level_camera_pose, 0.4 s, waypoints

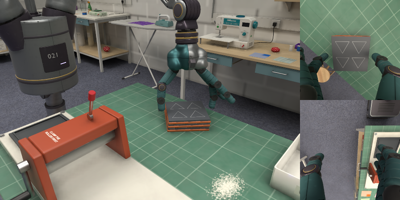R -653 217 518, 0 100 0, 71 0 71, 202, tips 0 -119 232, 37 116 235, 0 116 235, -37 116 235. L 136 440 843, 2 98 -18, -100 2 -3, 172, tips 0 102 232, 37 -164 207, 0 -99 234, -37 -157 213. Camera 486, -1 45 89, 100 3 0
R337554380500600500571500571202t500500500i500500500m500500500r500500500 L534610461502598482400502497172t500500500i500500500m500500500r500500500

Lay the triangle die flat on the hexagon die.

L530589465502598483400501497173i500501501m500499500r500497497
